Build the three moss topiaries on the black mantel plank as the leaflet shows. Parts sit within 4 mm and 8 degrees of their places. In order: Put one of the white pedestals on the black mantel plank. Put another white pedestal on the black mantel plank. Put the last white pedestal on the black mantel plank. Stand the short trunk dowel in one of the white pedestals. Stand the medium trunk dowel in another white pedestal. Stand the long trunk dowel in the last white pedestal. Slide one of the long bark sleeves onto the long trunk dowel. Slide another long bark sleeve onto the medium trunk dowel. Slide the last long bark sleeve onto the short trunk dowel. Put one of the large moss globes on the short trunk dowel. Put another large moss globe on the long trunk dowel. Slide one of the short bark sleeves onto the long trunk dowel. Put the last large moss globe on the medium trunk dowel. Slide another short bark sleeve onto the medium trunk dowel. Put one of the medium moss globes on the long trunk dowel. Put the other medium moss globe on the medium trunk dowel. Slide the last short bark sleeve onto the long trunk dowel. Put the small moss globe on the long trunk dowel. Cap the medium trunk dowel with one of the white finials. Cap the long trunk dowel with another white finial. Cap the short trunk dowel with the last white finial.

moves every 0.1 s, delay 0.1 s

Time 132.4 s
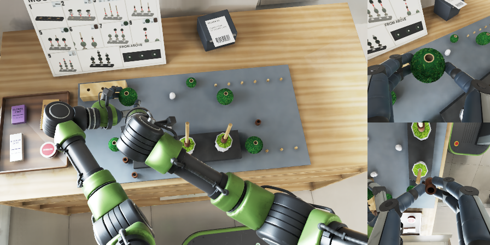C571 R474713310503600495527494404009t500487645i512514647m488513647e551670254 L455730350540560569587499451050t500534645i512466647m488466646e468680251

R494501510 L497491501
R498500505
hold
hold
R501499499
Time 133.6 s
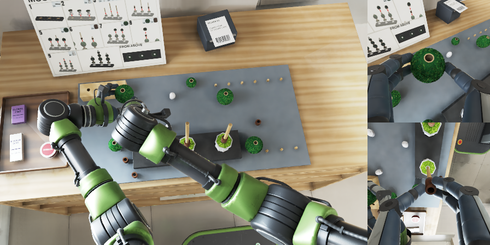C571 R471715315502600495527495404009t500487645i512513646m488513647e549666257 L453727350539560570587500452050t500534645i512466647m488466646e467680251

R502503499
R502503499
R501503499
R501504499
R501504499
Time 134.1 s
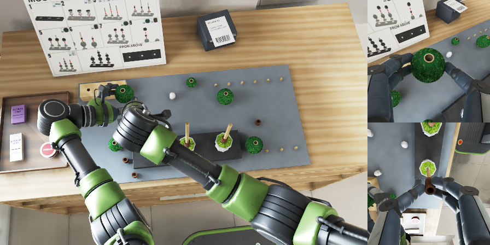C571 R471717315503600495527495404009t500487645i512513646m488512647e549666257 L453727350539560570587500452050t500534645i512466647m488466646e467680251

R502504499
R502504499
hold
hold
hold
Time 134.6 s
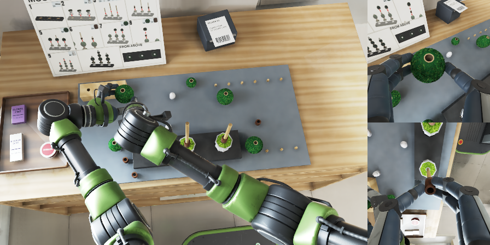C571 R471719315503600495527495404009t500487645i512513646m488512647e549667257 L453727350539560570587500452050t500534645i512466647m488466646e467680251

R501504499
R501510499
R501517500
R501522500
R501525499
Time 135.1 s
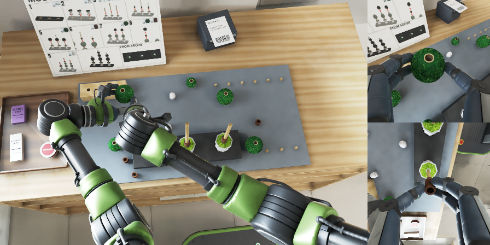C571 R471723315503600495527495404009t500487645i512513646m488512647e549666257 L453727350539560570587500452050t500534645i512466647m488466646e467680251

R502525499
R502525499
R501524499
R501522499t500506498i500495498
R501518499
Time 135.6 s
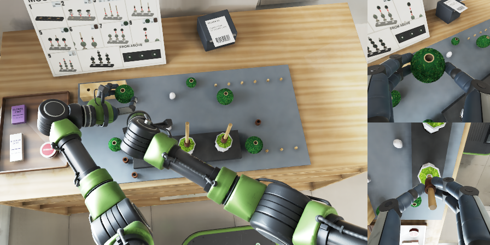C571 R471735315503600495527495404009t500487645i512513646m488512647e548666257 L453727350539560570587500452050t500534645i512466647m488466646e467680251

R501513499
R501509499
hold
R502501499
hold
